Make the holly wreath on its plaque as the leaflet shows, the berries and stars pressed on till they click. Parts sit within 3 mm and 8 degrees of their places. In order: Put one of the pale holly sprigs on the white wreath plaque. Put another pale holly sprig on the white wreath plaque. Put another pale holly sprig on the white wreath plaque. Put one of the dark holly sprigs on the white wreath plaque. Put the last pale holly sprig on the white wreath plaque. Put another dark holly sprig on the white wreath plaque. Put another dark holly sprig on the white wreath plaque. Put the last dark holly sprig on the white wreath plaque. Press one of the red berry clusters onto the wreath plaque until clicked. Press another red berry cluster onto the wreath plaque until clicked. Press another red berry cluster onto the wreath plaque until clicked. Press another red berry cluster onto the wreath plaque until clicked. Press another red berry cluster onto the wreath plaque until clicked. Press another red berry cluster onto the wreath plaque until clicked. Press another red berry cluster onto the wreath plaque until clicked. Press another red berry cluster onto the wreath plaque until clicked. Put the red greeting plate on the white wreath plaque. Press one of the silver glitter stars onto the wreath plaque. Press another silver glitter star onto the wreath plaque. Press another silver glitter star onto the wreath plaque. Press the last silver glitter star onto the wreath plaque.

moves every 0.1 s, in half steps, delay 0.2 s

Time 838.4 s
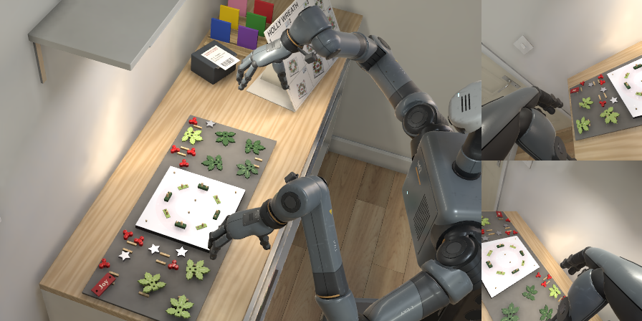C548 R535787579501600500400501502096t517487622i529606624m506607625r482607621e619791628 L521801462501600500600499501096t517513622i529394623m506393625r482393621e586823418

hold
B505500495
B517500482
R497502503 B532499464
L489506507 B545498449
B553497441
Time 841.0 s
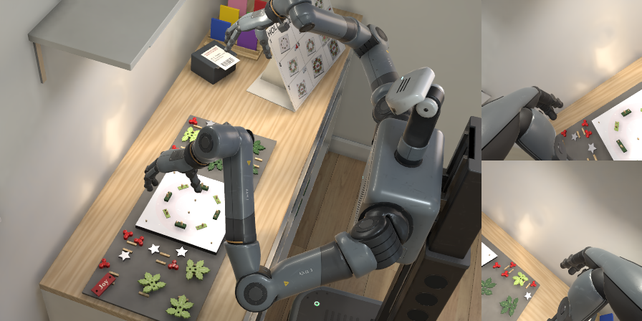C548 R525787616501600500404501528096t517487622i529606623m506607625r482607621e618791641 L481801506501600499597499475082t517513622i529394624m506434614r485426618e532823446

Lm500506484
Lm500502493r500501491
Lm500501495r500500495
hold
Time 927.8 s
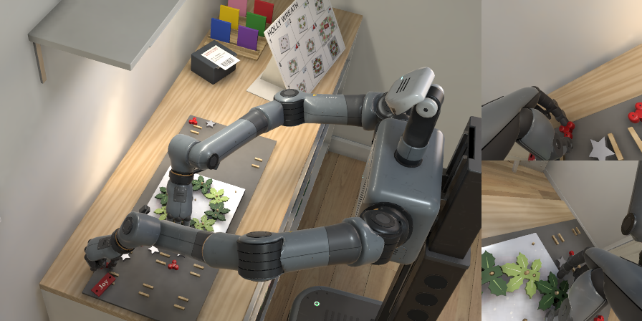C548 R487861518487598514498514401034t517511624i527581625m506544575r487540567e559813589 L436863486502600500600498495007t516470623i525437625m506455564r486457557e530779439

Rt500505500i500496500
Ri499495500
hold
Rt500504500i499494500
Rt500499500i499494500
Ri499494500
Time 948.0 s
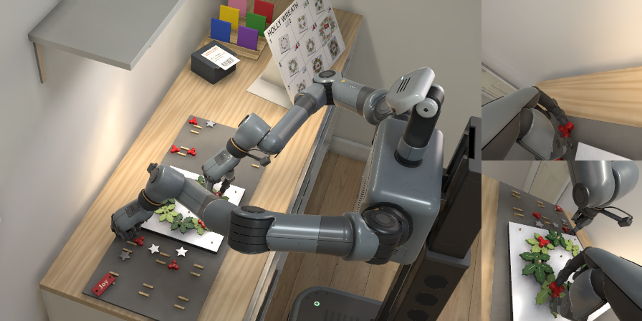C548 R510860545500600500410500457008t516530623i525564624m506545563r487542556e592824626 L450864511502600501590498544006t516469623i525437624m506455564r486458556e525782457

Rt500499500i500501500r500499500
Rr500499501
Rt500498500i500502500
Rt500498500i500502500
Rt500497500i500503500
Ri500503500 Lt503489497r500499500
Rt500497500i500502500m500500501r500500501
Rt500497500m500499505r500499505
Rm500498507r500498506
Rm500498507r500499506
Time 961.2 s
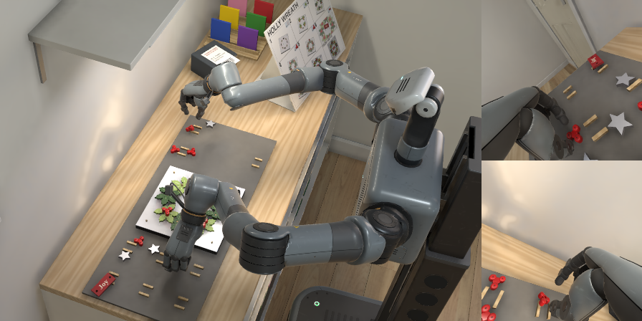C548 R487849615501600499422501563012t517526623i525567625m506544575r487540567e594817630 L485860487501600501537499593012t517473623i525434625m506456575r487460567e531774440

L498512501
L497510499
R500500500 L499508498
hold
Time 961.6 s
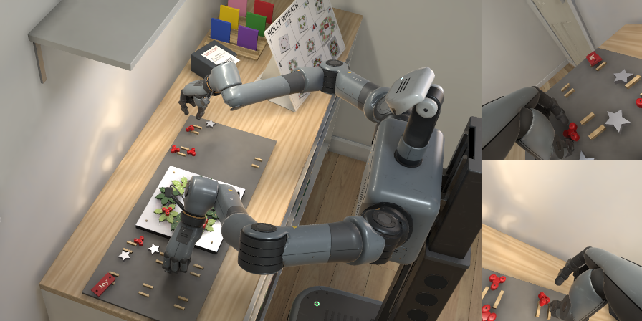C548 R487849615501600499422501563012t517526623i525567625m506544575r487540567e594817630 L484863487501600501537499593012t517473623i525434625m506456575r487460567e530775440

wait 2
Lt500496500i500504500
hold
Lt500496500
Lt500497500i500504500
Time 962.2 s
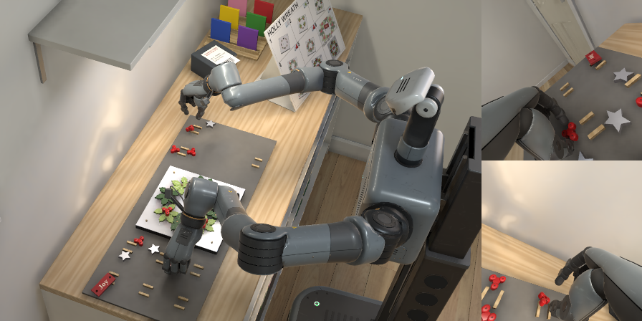C548 R487849615501600499422501563012t517526623i525567625m506544575r487540567e594817630 L485863487501600501537499593010t517472623i525435625m506456575r487460567e530776440

Lt500497500i500504500
Lt500497500i500504500
Lt500497500i500504500
Lt500497500i500504500
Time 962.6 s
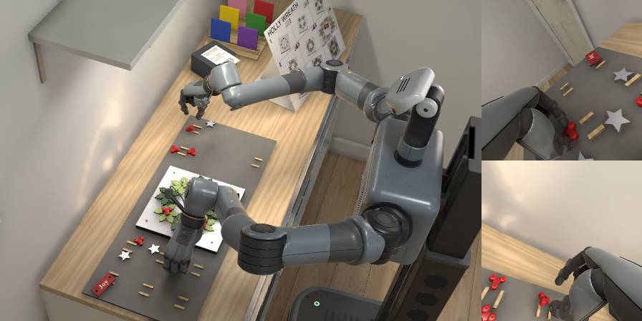C548 R487849615501600499422501563012t517526623i525567625m506544575r487540567e594817630 L485863487501600501537499593004t517468623i525439625m506456575r487460567e530776440

Lt500497500i500504500
Lt500499500i500502499
Lt501495498i500506497m500500498r500500499
Lt501490497i499510496m500500497r500500497
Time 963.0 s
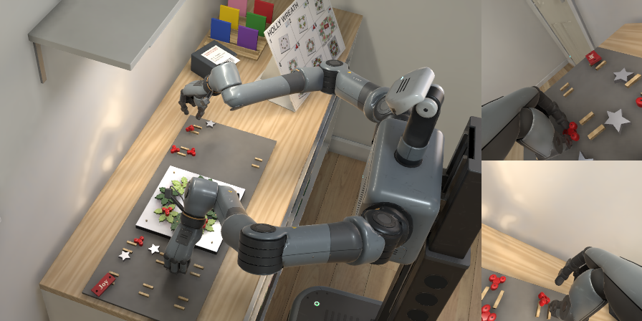C548 R487849615501600499422501563012t517526623i525567625m506544575r487540567e594817630 L485863487501600501537499593000t517466623i524443625m506456575r487460567e530776440

Lt502488496i499512496
R499504503500504500500t500497500i500503500 Li499511496m500500497r500500497
R498512505500512500500 Lt503488497i499511496m500500497r500500497
R497524511500526500500 Lm500500497r500500497
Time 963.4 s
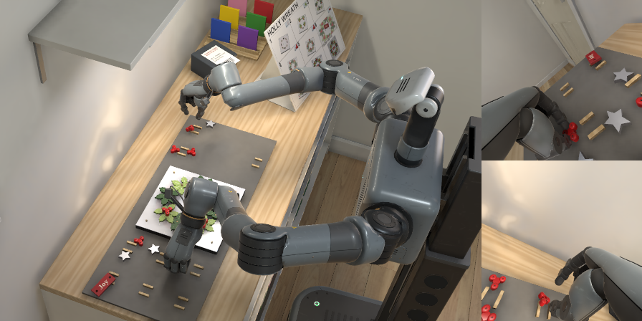C548 R487849615501600499422501563012t517526623i525567625m506544575r487540567e594817630 L485863487501600501537499593000t516465623i524444624m506456572r487460564e530776440

R494538519502544499500 Lm500500497r500500497
R494542519503546501500
R494536514501532502500 Lt503489496i499512495m500500497r500500497
R497526508500518500500
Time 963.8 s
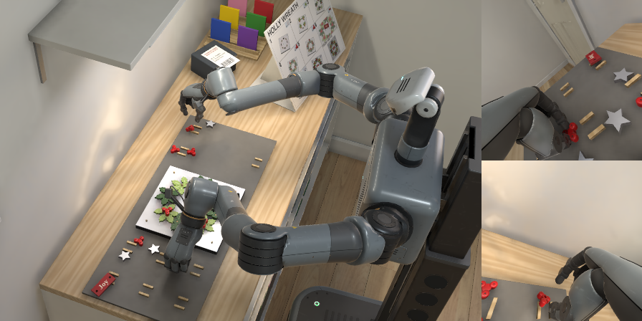C548 R485855619501600499440501580017t517524623i526570625m506544575r487540567e589821626 L485863487501600501537499593000t516464623i524444625m506456569r487460561e530776440

Lm500500497r500499498
hold
hold
R500500500 Lm500499498r500499499
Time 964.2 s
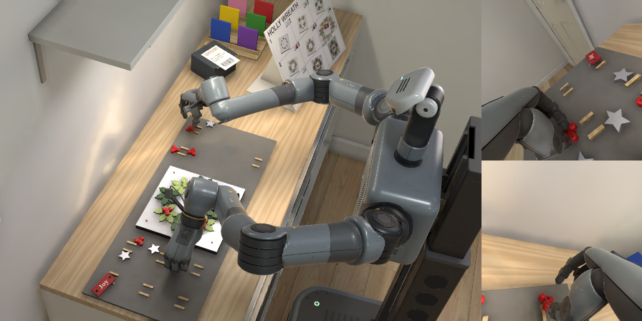C548 R485860621501600499449501586017t517523623i526570625m506544575r487540567e588822625 L485863487501600501537499593000t516465623i524444625m506456566r487460558e530776440

Rt500502500i500498500
R500496500500494500500t500504500i499496500
R499490498500482500500
R501490497500458500500m500500499
R502492495500434500500t500500501m500500499e544482534
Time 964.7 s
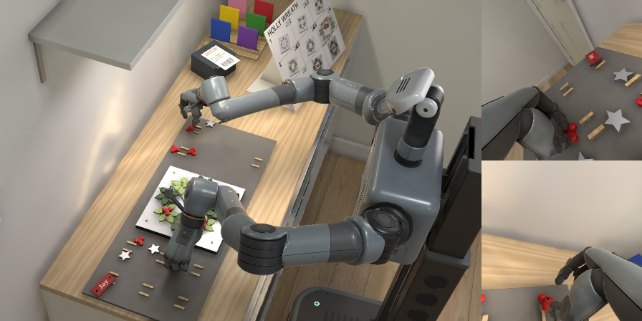C548 R484859621501600500444501583012t517526623i525566625m506544575r487540567e589822625 L485863487501600501537499593000t516465623i524444624m506455563r487458557e530776440

R502496495500420500500t501501500i500498500e549476535
R504498494498412501500t501507498i500493498m500500498r500500498
R504498494498406501500t500503500i500498500m500500501r500500499
R504498494498406501500t499499500i500502500m500500501r500500501
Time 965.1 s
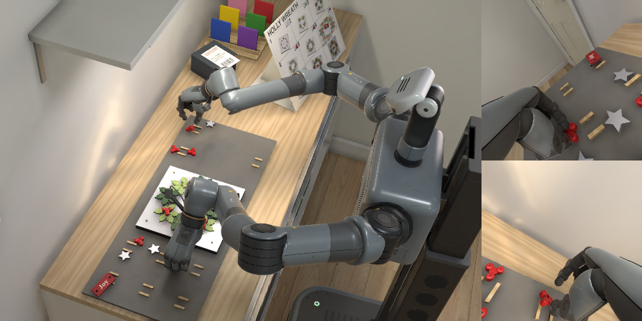C548 R486858618501600501408501540009t517528623i525564624m506544574r487540567e598817632 L485863487501600501537499593000t516465623i524444624m506455563r487458557e530775440

R504498494498408501500t499496501i500504501r500500501
R501498493498412501500
R499498494498426501500
R497500495498446501500 L500500500
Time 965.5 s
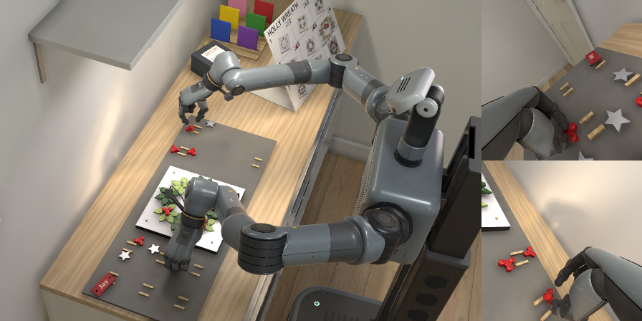C548 R488858616501600501402501481010t517528623i525565624m506544575r487540567e601814634 L485863487501600501537499593000t516465623i524444624m506455563r487458557e530776440

R498500496500470500500
R501500497499490498500
hold
hold
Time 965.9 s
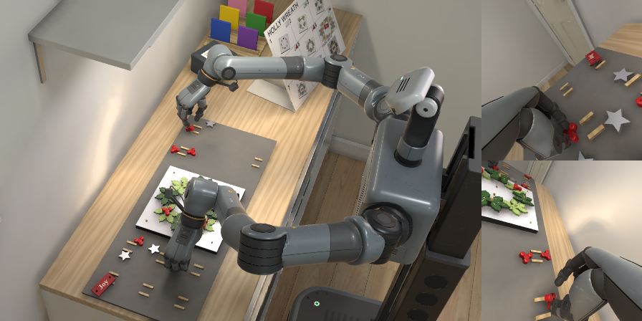C548 R488858615501600501414501449010t516527623i525565625m506544575r487540567e596813632 L485863487501600501537499593000t516465623i524444624m506455563r487458557e530776440

hold
hold
hold
R500502500
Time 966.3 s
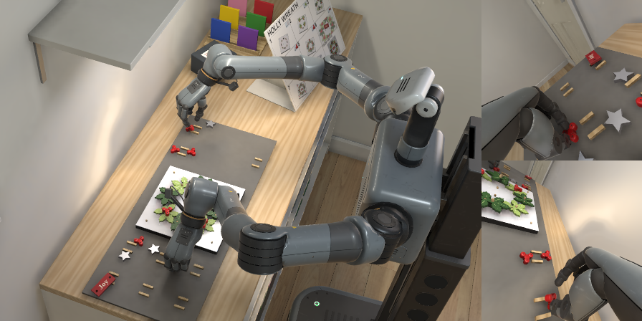C548 R488858615501600500414501449010t516527623i525565625m506544575r487540567e596813632 L485863487501600501537499593000t516465623i524444624m506455563r487458557e530776440

R500506500
R502510499
R502512499 Lt504488496r500499499
R500512500
R500512500
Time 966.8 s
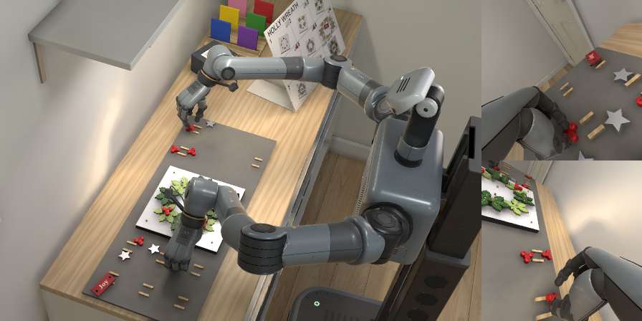C548 R488859615501600500414501449010t516527623i525565625m506544575r487540567e596814632 L485863487501600501537499593000t516465623i524444624m506455563r487458557e530776440

R499512498
R499514498
R502512499
R503512501 Lt504490497i499510496
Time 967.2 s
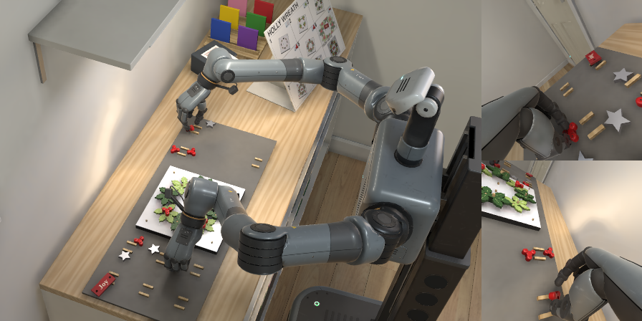C548 R488862615501600500414501449010t516527623i525565625m506544575r487540567e596815632 L485863487501600501537499593000t516465623i524444624m506455563r486457556e530776440

R500510500
R500508500
R500504500 Lt503492498i499508497
R502504499 Lt502494499i499506498
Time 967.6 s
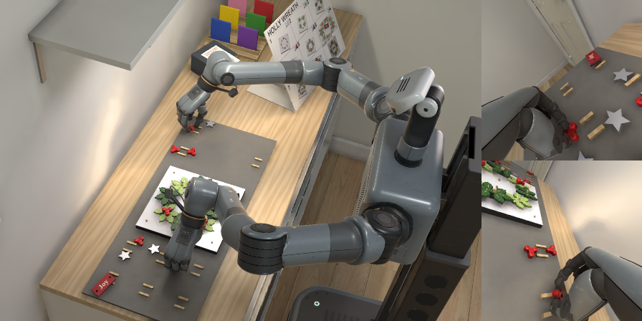C548 R488864615501600500414501449010t516527623i525565625m506544575r487540567e596816632 L485863487501600501537499593000t517465623i524444625m506455563r486457556e530776440

Lr500500501
R500500500 Lm500500501
hold
hold
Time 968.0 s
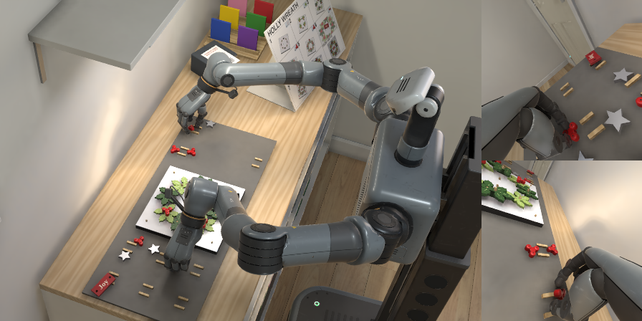C548 R489865615501600500414501449010t516527623i525565625m506544575r487540567e596816631 L485863487501600501537499593000t517465623i524444625m506455563r486457556e530776440

Rt500505500i499496500
hold
Rt500505500
Rt500504500i499496500
Rt500504500i499496500
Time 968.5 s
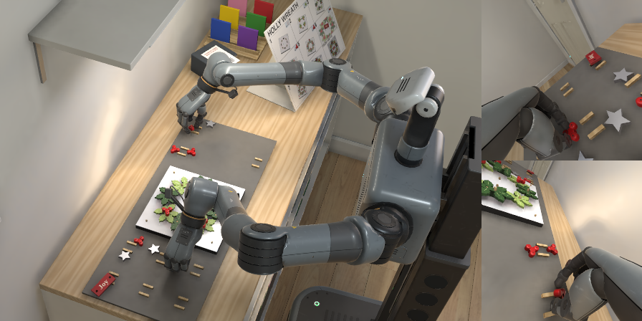C548 R489865615501600501414501449005t517531623i525562625m506544575r487540567e596816631 L485863487501600501537499593000t517465624i524444625m506455564r486457557e530776440

Rt500504500i499496500
Rt500504500i499495500
Rt501502499i500497499
Rt501506498i499494497m500500497r500500497
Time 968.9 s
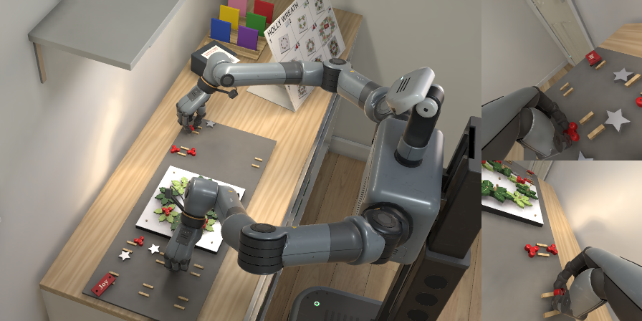C548 R489865615501600500414501449000t516534624i525559625m506544575r487540567e596816631 L485863487501600501537499593000t517465624i524444625m506455564r486457557e530776440

Rt502508497i500493496
Rt501509497i499492497m500500497r500500497
Rm500500497r500500497
Rt502508498m500500497r500500497
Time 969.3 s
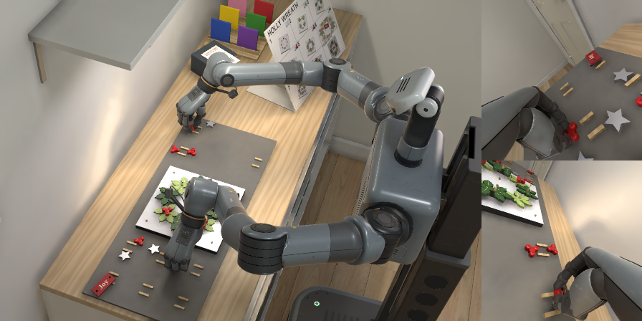C548 R489865615501600500414501449000t516536623i524557624m506544572r487540564e596816631 L485863487501600501537499593000t517465624i524444625m506455564r486457557e530776440

Ri499491497m500500497r500500497
Rm500500497r500500497
R500498500m500500497
R500492500m500500497r500501497
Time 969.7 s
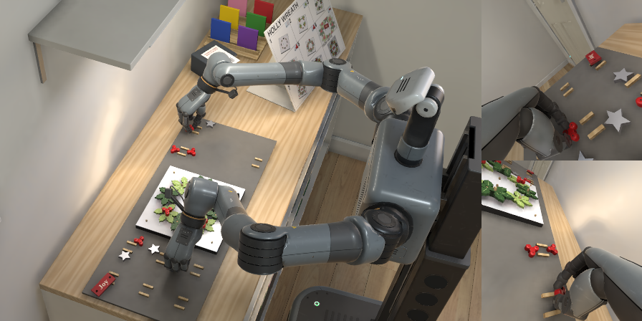C548 R489865615501600500414501449000t515536623i524557624m506544569r487540561e596816631 L485863487501600501537499593000t517465624i524444625m506455564r486457557e530776440

R500486500
R499482498t503509498m500500497
R499480498m500501498r500501499
R499480498
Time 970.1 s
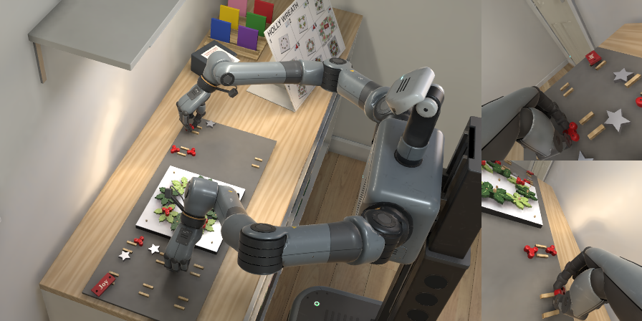C548 R489863615501600501414501449000t515536623i524557624m506544566r487541558e596815632 L485863487501600501537499593000t517465624i524444625m506455564r486457557e530776440

R503484496501500502500
R510492488505500504500
R522502473512500510500
R536512452518500518500
